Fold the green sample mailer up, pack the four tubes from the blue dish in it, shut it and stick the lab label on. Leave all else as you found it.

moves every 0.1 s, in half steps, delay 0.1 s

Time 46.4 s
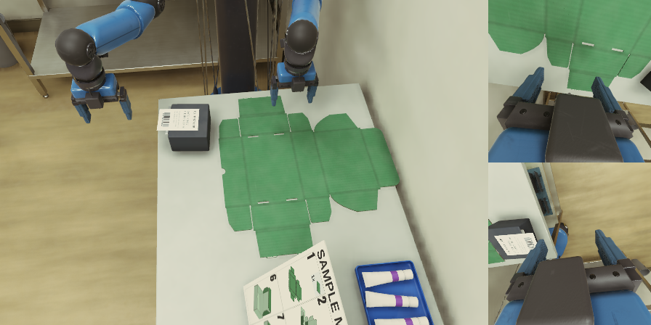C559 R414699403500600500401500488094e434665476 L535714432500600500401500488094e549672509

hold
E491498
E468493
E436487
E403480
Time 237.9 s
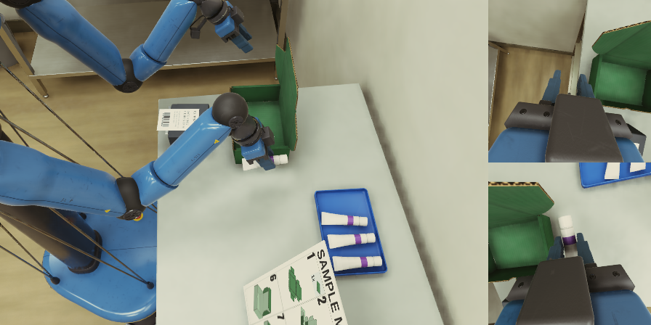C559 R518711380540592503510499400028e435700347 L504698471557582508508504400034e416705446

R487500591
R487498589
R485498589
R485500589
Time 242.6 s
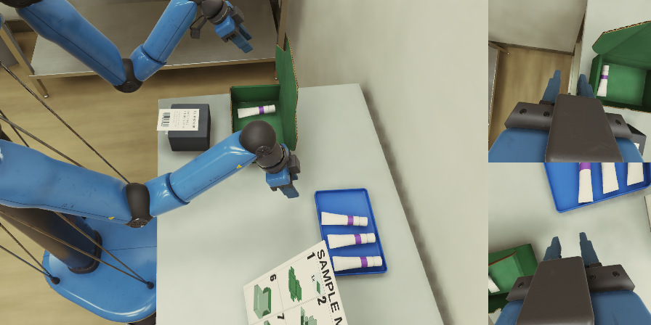C559 R537717359540592499498500400038e444696339 L504698471557582508508504400034e416705446

R565510458500508498500
R567512475500506498500
R568512487500506498500
R568512489500506498500
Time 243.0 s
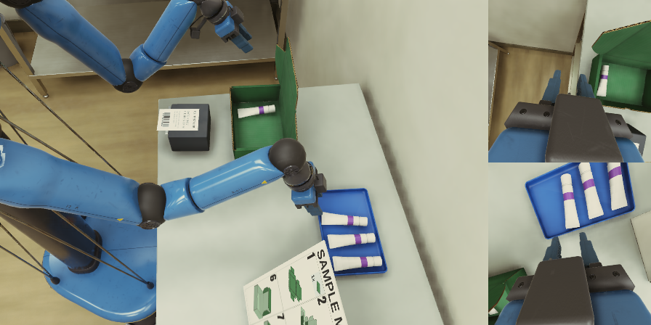C559 R551720351540591497492500400038e454688337 L504698471557582508508504400034e416705446

R568514489500504500500
R566516489500504500500
R553530489500504498500
R537548490
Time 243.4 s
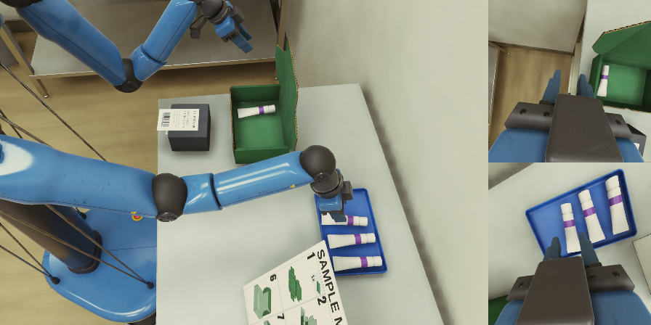C559 R564723348540592496489500401038e463680337 L504698471557582508508504400034e416705446

R519546496
R506534503
R500522504
R500514502
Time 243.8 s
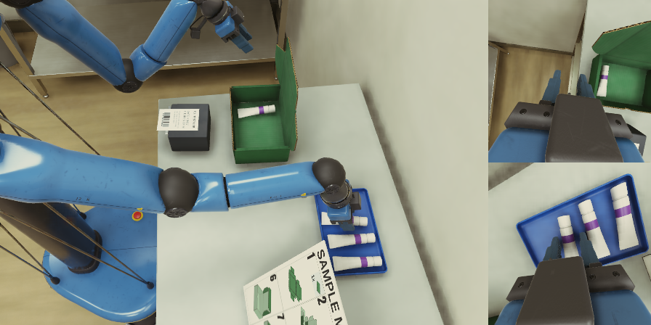C559 R570733347540591495488500401038e467674337 L504698471557582508508504400034e416705446

hold
hold
R500498502500500500496
hold
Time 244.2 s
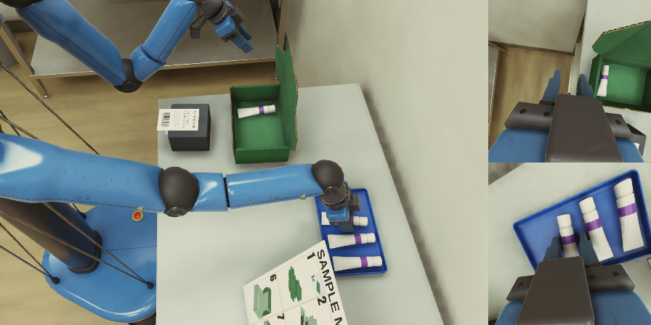C559 R570734347541591495488500401038e467674337 L504698471557582508508504400034e416705446

hold
hold
R500500500500500500496
hold
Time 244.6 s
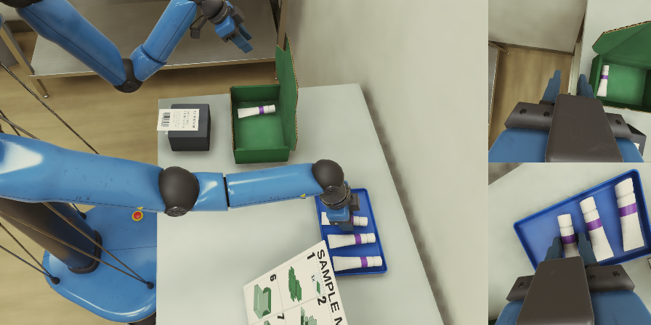C559 R570734347540591495488500401030e467674337 L504698471557582508508504400034e416705446

R498500500500500500496
hold
R500498500
hold
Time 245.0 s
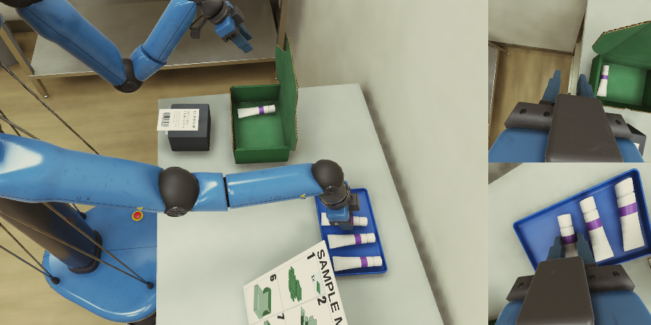C559 R570734347540591495488500401028e467674337 L504698471557582508508504400034e416705446

R500498500500500500496
hold
hold
R498486500
R494468499
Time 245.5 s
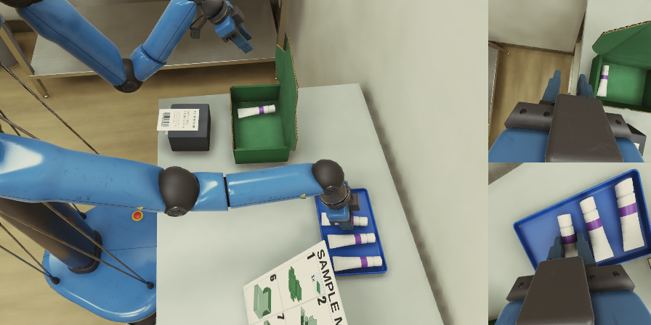C559 R570733347540591495488500401028e467674337 L504698471557582508508504400034e416705446

R484454500
R470446503
R453454503500496500500
R439468504500492500500
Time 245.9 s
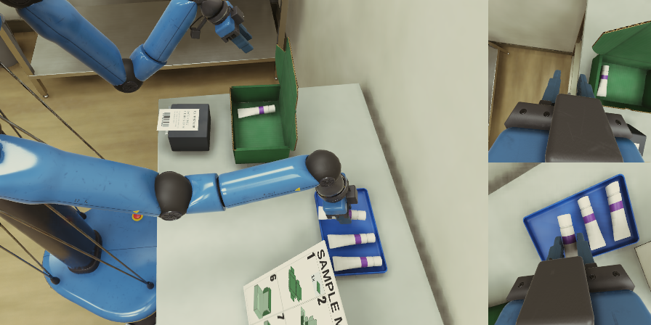C559 R565724348541591495488500401028e464679337 L504698471557582508508504400034e416705446

R433476503500490500500
R431476503498490502500
R431476503500492502500
R433476507500492500500
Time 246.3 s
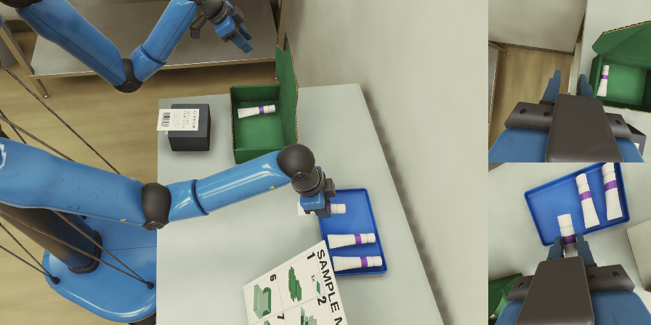C559 R550718348541591498495500400028e453690336 L504698471557582508508504400034e416705446

R432482519500490502500
R430486531500490502500
R428486537500492500500
R429486541500492500500
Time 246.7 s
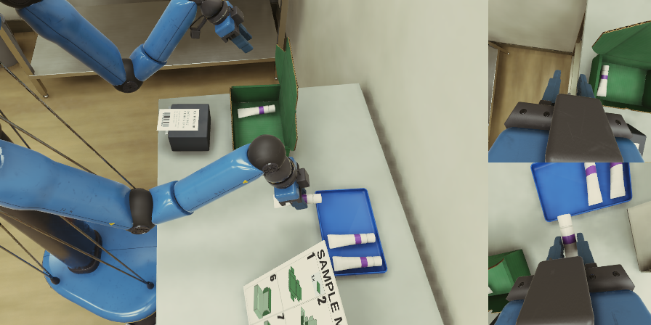C559 R533713354541591501503500400028e441698337 L504698471557582508508504400034e416705446

R440488552500494502500
R453494564500494502500
R459496568500494500500
R461498570500494500500
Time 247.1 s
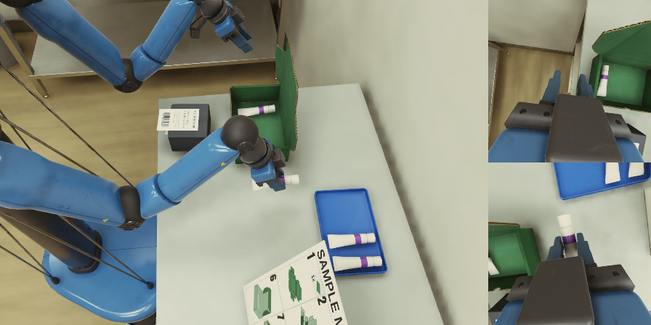C559 R522712367541591503508500400028e435701341 L504698471557582508508504400034e416705446

R470498577
R481498583
R487498587
R487500587
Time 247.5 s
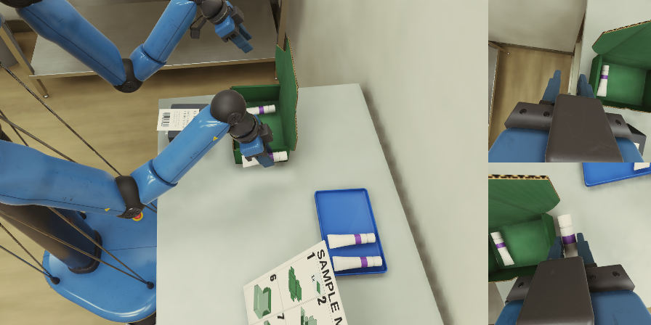C559 R517711383541591503509500400028e434700347 L504698471557582508508504400034e416705446

R485500587
R485500587
R485498589
R485498589
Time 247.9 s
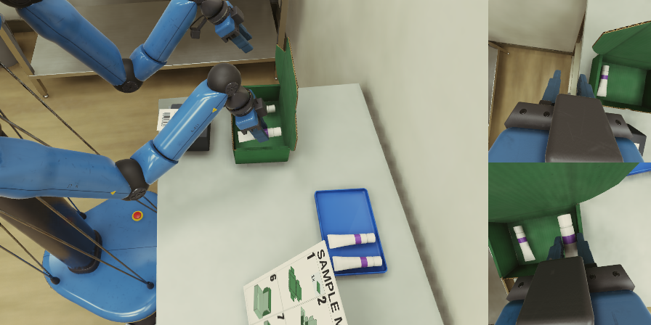C559 R514712402541591503509500400028e435697356 L504698471557582508508504400034e416705446

R487498587
R489502585
R501518572
R513538554
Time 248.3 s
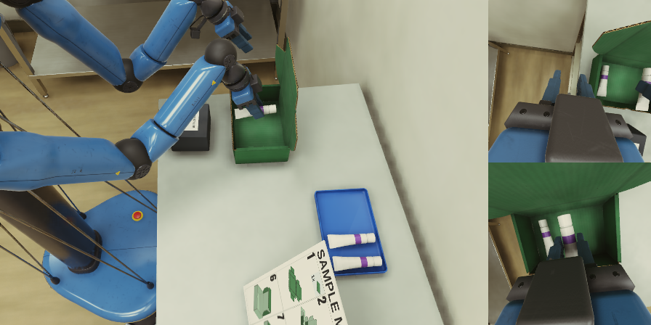C559 R512713423541591503509499400028e436690368 L504698471557582508508504400034e416705446

R515562530
R513580509
R508574499
R506554497
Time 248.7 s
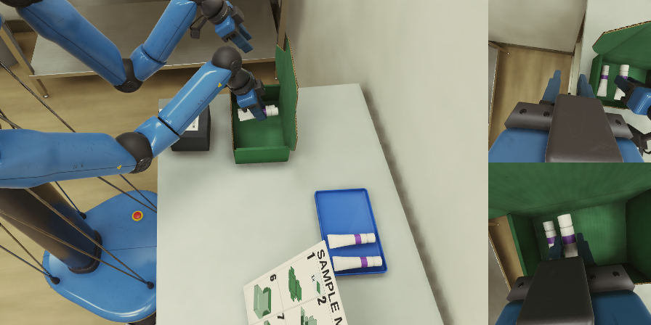C559 R515727427541591503509500400028e437689369 L504698471557582508508504400034e416705446

R502536496500500500500
R500522498
R500510498
hold
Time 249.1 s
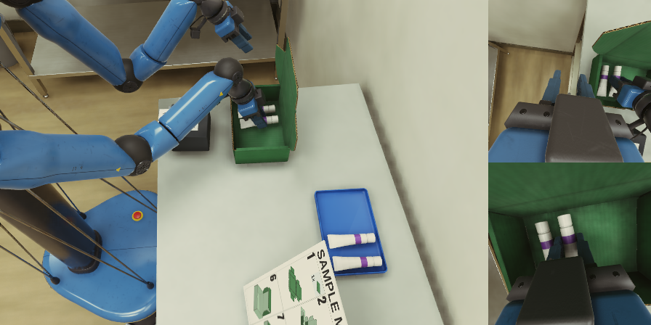C559 R515734427541591503509500400028e436690368 L504698471557582508508504400034e416705446

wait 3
R500500500500500500515
R500498500500500500506
R500476500
R498448500
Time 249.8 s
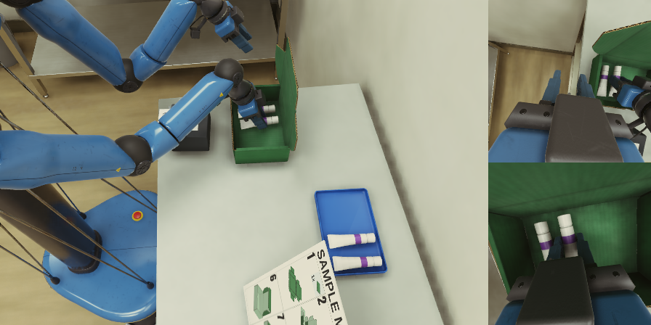C559 R515734427540591503509500400028e436690368 L504698471557582508508504400034e416705446

R494426499
R489418493500500500503
R494430465
R500452438
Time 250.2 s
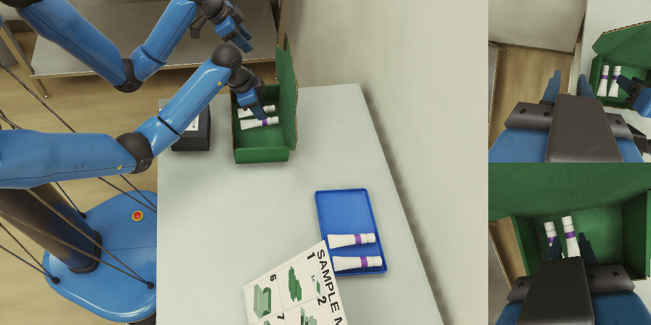C559 R514717425541591504509500400034e437689368 L504698471557582508508504400034e416705446

R506480422
R513496417
R513502415
R513502417
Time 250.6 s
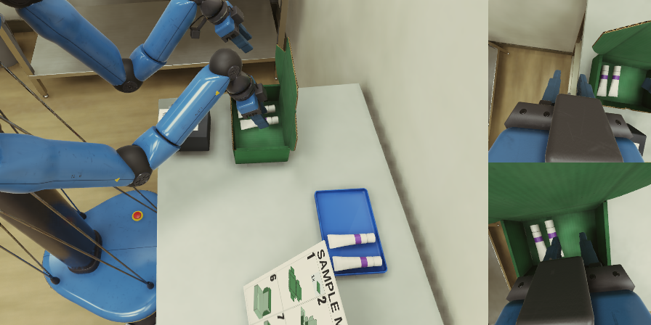C559 R515713411541591504509500400037e436693361 L504698471557582508508504400034e416705446

R513502417
R515502417
R515502417
R514502419
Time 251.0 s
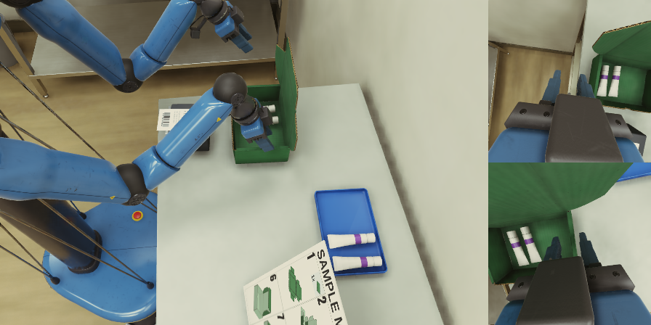C559 R519714390541591504509500400037e435699350 L504698471557582508508504400034e416705446

R512502419
R516502419
R536506423500502500500
R558510428
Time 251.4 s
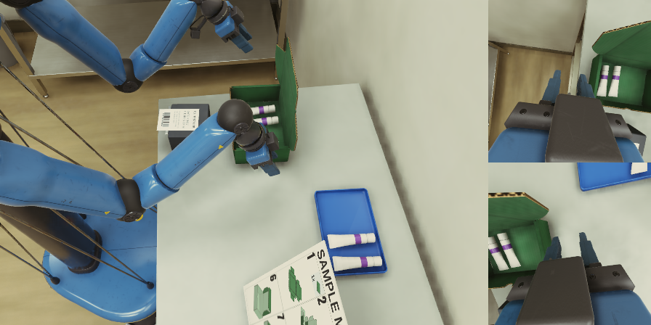C559 R522714374541591504509500400037e435701344 L504698471557582508508504400034e416705446

R568510429498502500500
R568508429
R568508429500502500500
R568508431
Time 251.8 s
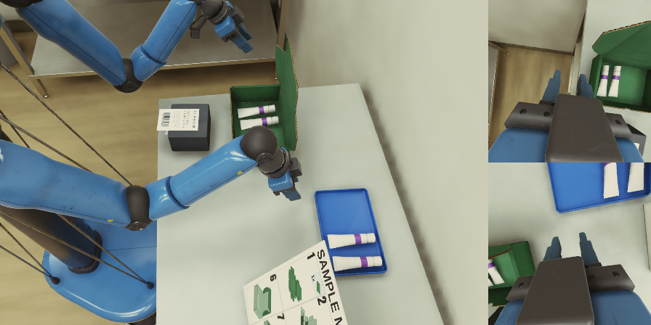C559 R537717356540591503508500400037e445696337 L504698471557582508508504400034e416705446

R570510441
R573514453
R575516459500502500500
R576516462
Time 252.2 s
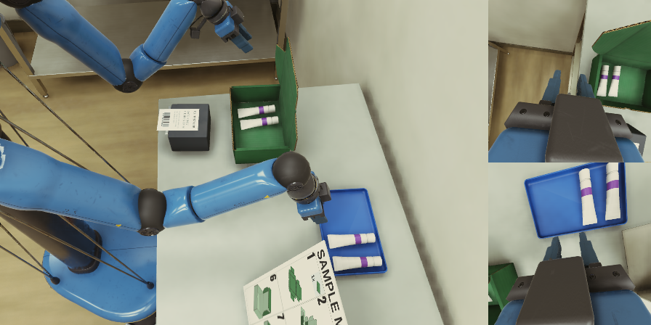C559 R551719345540592503507500400037e453691333 L504698471557582508508504400034e416705446

R576514462
R574516463
R557532474
R537548488
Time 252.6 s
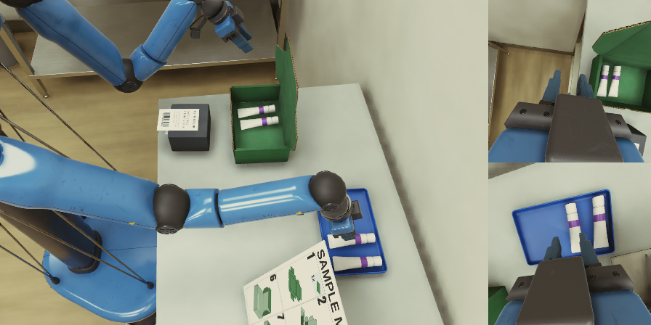C559 R568723336540592503506500400037e465678330 L504698471557582508508504400034e416705446

R521546496
R508532501
R502522502
R500514502
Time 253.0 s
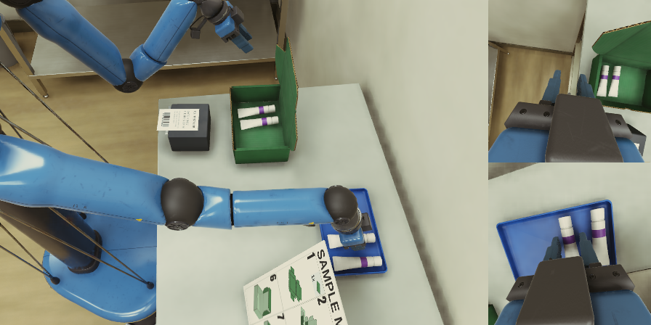C559 R573733334540592503506500400037e471670329 L504698471557582508508504400034e416705446

hold
hold
R500500502500500500496
hold
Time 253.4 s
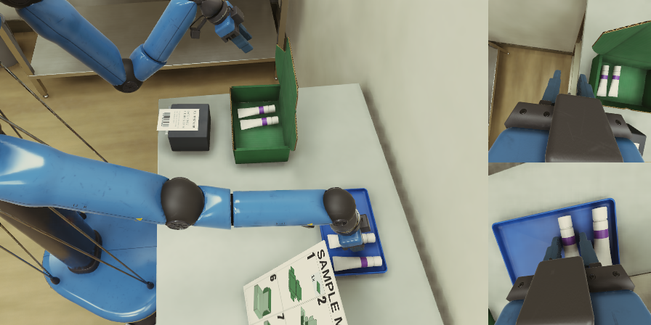C559 R573735334540592503506500400037e471670329 L504698471557582508508504400034e416705446

R500498500
hold
R498498500500500500496
R498500500
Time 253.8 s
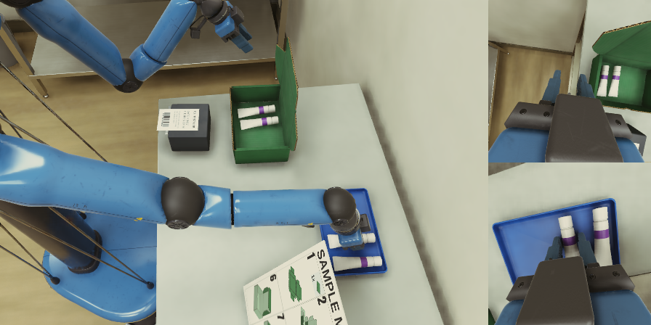C559 R573734335540592503506500400033e471670329 L504698471557582508508504400034e416705446

R500500500500500500496
hold
R500498500500500498496
hold
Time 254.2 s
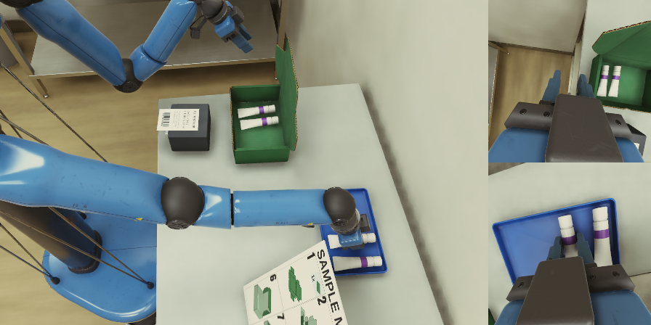C559 R573734335540592503506500400028e471670329 L504698471557582508508504400034e416705446

hold
hold
R498484500
R494468499
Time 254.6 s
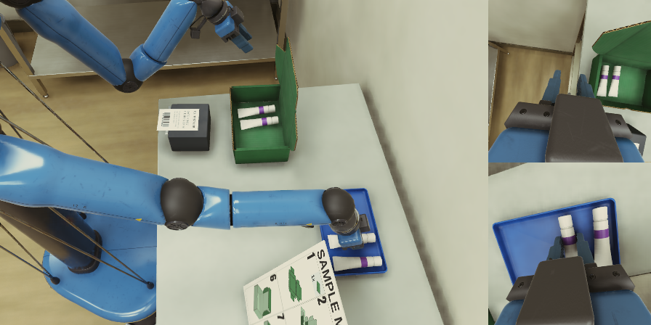C559 R573734334541591503506500400028e470671329 L504698471557582508508504400034e416705446

R484452500
R471444505
R450454521
R430468535500500502500
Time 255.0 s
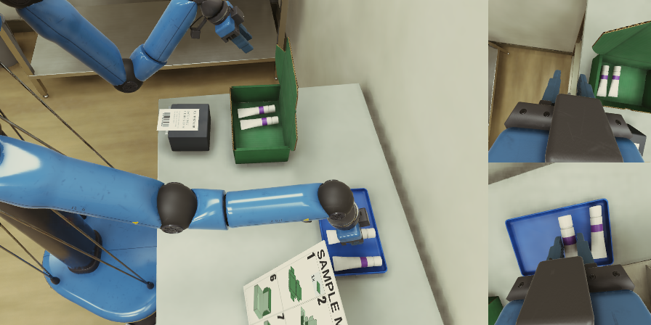C559 R569723335541591503506500400028e464680330 L504698471557582508508504400034e416705446

R423476542
R425476544
R423478546500498502500
R421478546
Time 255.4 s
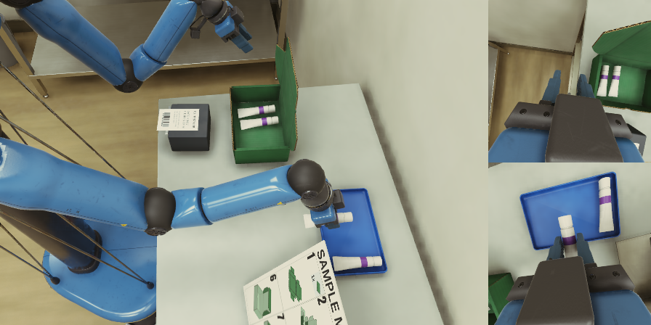C559 R554718343541591503506500400028e455689333 L504698471557582508508504400034e416705446

R423482542
R423484540500498500500
R424484538
R427484541
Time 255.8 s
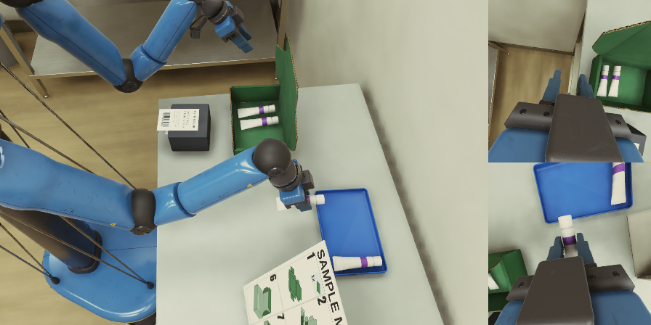C559 R535714353541591503508500400028e441698337 L504698471557582508508504400034e416705446

R440490552
R451494563
R459496568500498502500
R463496571
